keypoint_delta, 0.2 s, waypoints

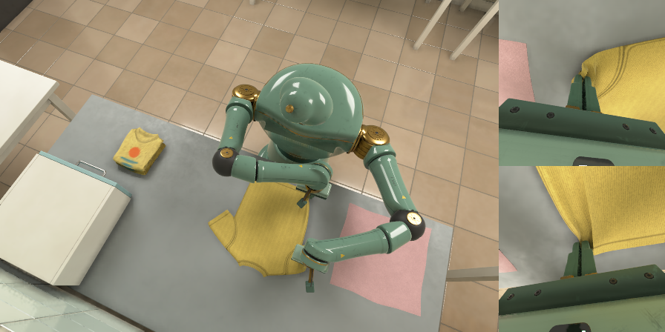R 210 1041 319, 5 100 -1, -92 5 38, 2. L 177 1028 77, 4 100 -2, -92 4 39, 3. Base. Camera 1060, -2 92 39, 100 2 0

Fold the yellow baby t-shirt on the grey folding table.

R494496502502499499511500495 L490487507508500492499499495 B500500500
